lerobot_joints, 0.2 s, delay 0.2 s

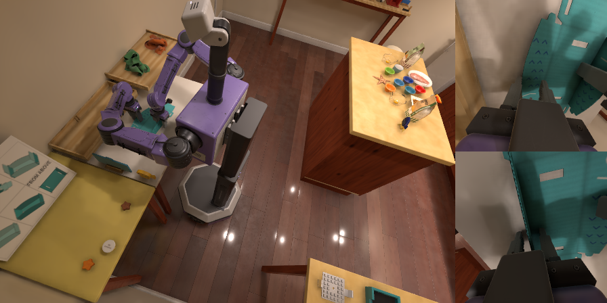R joints 101 17 54 109 -73 -65 16, 387 -28 814, 1 0 -100, 100 3 1, 35. L joints 84 11 76 68 -54 -94 -4, 522 19 831, -15 0 -99, -99 -3 15, 38. Torso joints 755. Base. Camera -180 543 1865, 11 -49 -86, -89 -43 13
{"right_j1.pos": 101.2, "right_j2.pos": 16.6, "right_j3.pos": 54.3, "right_j4.pos": 109.2, "right_j5.pos": -72.6, "right_j6.pos": -65.3, "right_j7.pos": 15.8, "right_grip.pos": 37, "left_j1.pos": 83.8, "left_j2.pos": 11.0, "left_j3.pos": 75.7, "left_j4.pos": 67.9, "left_j5.pos": -54.3, "left_j6.pos": -93.6, "left_j7.pos": -4.3, "left_grip.pos": 41, "t1.pos": 755.3, "forward.pos": 0.0, "left.pos": 0.0, "turn_left.pos": 0.0}

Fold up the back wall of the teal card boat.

{"right_j1.pos": 100.5, "right_j2.pos": 16.5, "right_j3.pos": 54.1, "right_j4.pos": 108.5, "right_j5.pos": -72.8, "right_j6.pos": -65.1, "right_j7.pos": 15.4, "right_grip.pos": 38, "left_j1.pos": 84.0, "left_j2.pos": 5.2, "left_j3.pos": 76.8, "left_j4.pos": 54.3, "left_j5.pos": -31.3, "left_j6.pos": -112.1, "left_j7.pos": -4.9, "left_grip.pos": 39, "t1.pos": 754.7, "forward.pos": -0.1, "left.pos": 0.0, "turn_left.pos": 0.0}
